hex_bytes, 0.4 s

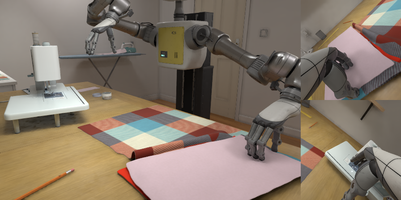R -210 54 1051, 0 100 0, -77 0 -64, 104, tips 9 -10 133, 25 112 135, 7 113 135, -11 113 131. L 314 299 578, -2 100 -1, 90 2 44, 64, tips 12 -11 134, 25 -91 135, 7 -91 135, -11 -92 131. Camera 324, 0 26 97, 100 0 0

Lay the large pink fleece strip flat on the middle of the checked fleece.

8018008008008008000008008008008008008008008008008008008008007F37DC7D18017FE7D980D7B47FC7FA8498008008397FF80184F800
